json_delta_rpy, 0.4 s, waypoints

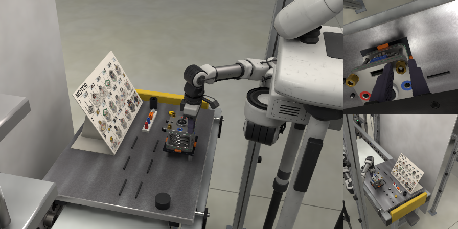R 494 -120 154, 0 0 -100, -1 100 0, 25. Base. Camera 281 991 965, 21 -80 -56, -96 -28 3

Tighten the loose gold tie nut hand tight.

{"arm": {"position": {"x": -0.3, "y": -0.3, "z": -0.1}, "rotation": {"roll": -0.1, "pitch": 0.0, "yaw": -0.1}, "grip": 0.00}}
